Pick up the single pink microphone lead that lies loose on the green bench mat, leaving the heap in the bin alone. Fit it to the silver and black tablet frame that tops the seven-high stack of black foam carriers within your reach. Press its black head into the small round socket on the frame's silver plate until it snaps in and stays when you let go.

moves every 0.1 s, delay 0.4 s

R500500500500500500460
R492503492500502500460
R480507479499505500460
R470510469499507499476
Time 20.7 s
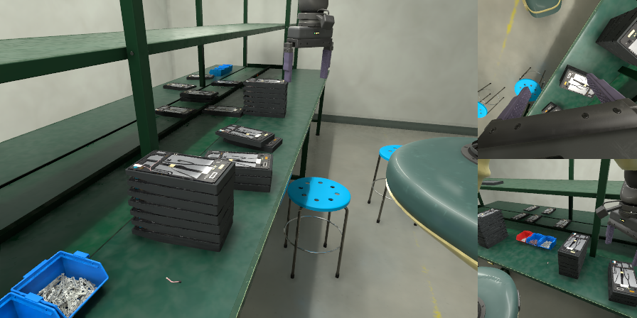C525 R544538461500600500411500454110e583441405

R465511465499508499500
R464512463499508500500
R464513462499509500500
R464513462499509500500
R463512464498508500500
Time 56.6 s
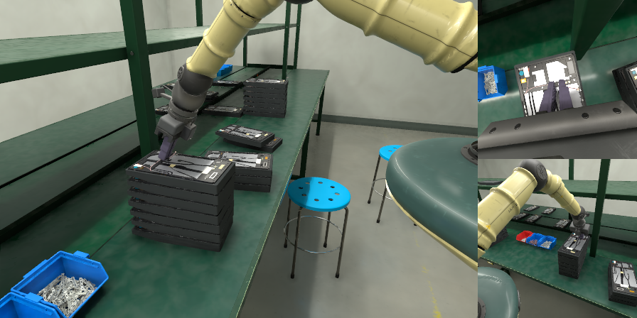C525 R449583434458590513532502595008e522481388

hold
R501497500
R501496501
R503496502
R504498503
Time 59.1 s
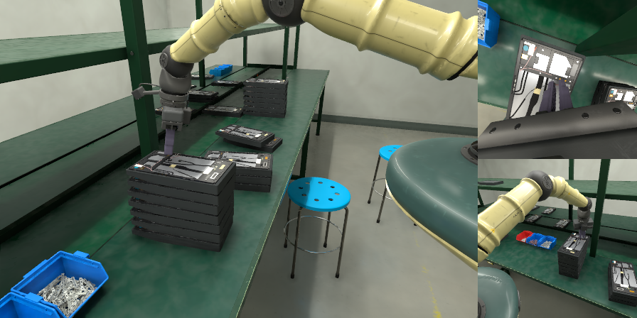C525 R452580435485599501473495596008e519491391

R502501500506484493500
R502502500506483494500
R503502500507483494500
R503502500507485495500
R501500500504491497500
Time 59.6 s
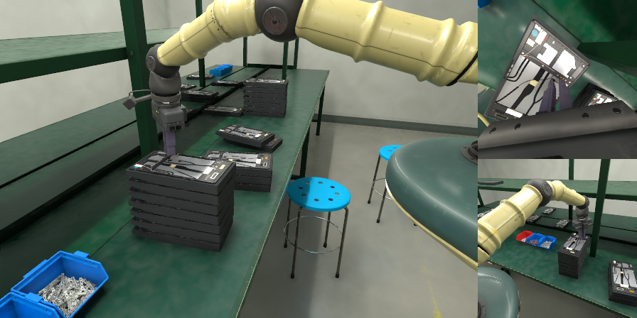C525 R453581435497600507447492585008e517496390

hold
hold
R500500500500500500500
hold
hold
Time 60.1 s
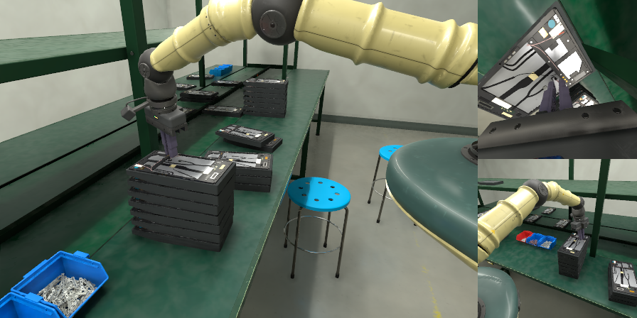C525 R454582436502599517428490568008e516497386

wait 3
R500499499
hold
hold
R500500500
hold
R500500500500500500503
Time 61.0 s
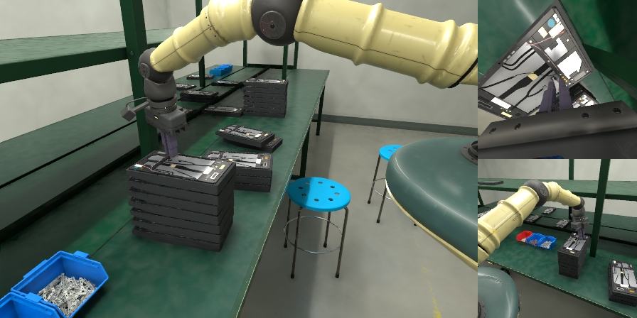C525 R454582436502599517428490568008e515497386

R500501499
R500502498
R500503498
hold
R501501499
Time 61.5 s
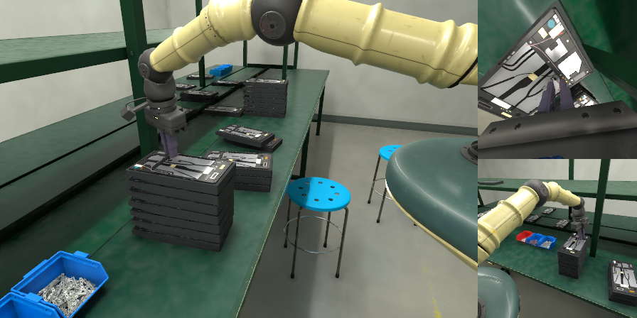C525 R454582436502599517428490568011e515497386

R501501502
R501501502
R500501501
R500501500
R500501500
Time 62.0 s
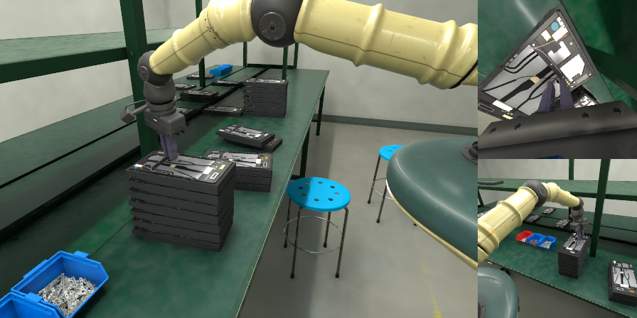C525 R454584435502599517428490568011e515498385

R500501499
R500502499
R500500500
hold
hold
hold
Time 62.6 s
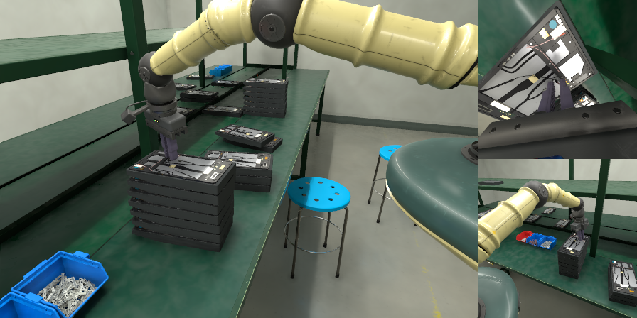C525 R454584435502599517428490568011e515498386

hold
hold
R500500499500500500497
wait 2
R500500500500500500497
hold
R500500500500500500507
hold
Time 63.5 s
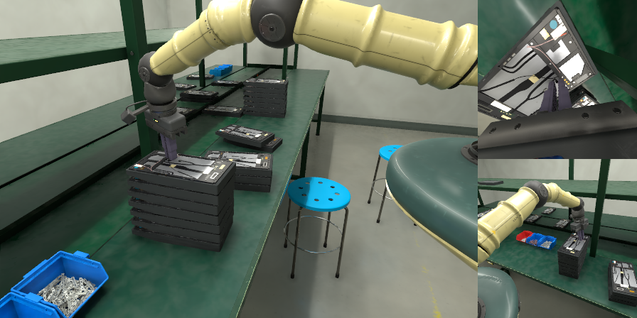C525 R454584435502599517428490568006e515498386

R500499500
R500497500
R500495500
R501493499
hold
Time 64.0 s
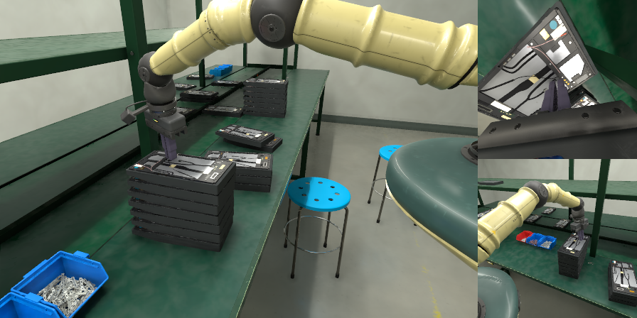C525 R454584435502599517428490568004e515498386

hold
hold
hold
R500485500500500500540
R502472502500500500540
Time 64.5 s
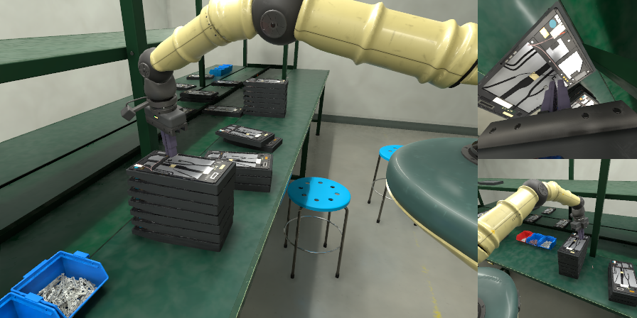C525 R454582435502599517428490569004e516497386

R514474510497498501532
R527485521494497502500
R533493527493497502500
R534497528492496502500
R534500526492496502500
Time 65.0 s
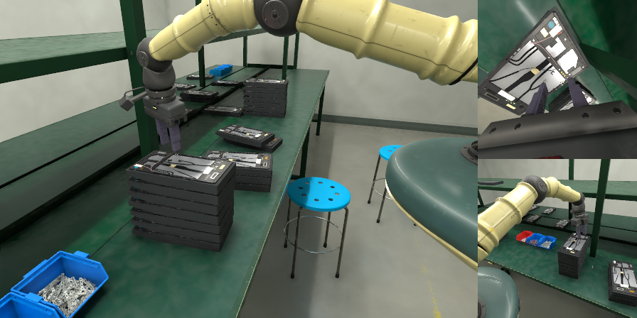C525 R456574437502599515427491568051e518491387

R534500526492496502500
R529500523494497501500
R523500518495498501500
R512499509
R504499503
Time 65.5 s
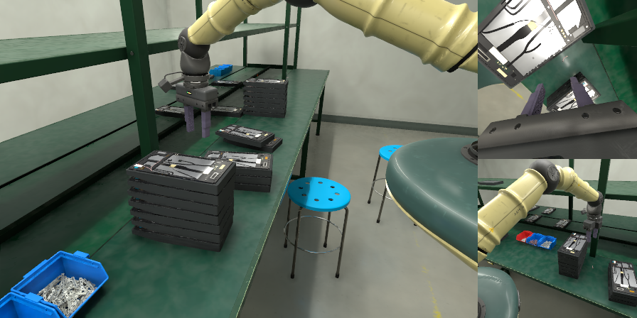C525 R474572451497600501423497563051e528482401

hold
hold
R494506500497506502480
R488513500495513504500
R485516501495515506500
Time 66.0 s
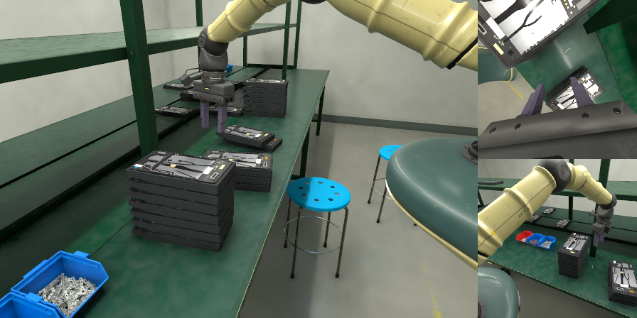C525 R480572456496600496421500562051e532481407

R484515501495516506500
R485515500495516506500
R485517500495515507500
R485522501496515507500
R485526501497515507500
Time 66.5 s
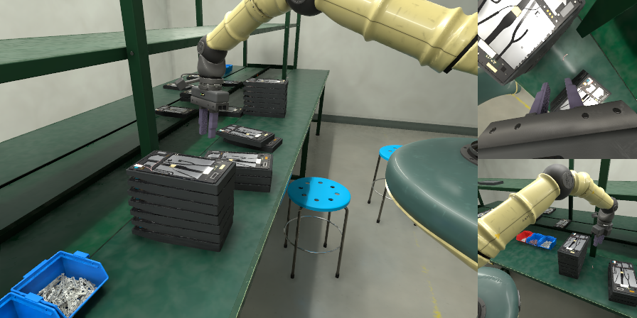C525 R474578456488599490436500577031e531488410

R487532500498512506500
R491537498499508504500
R495540498499505503500
R498541500
R499541500
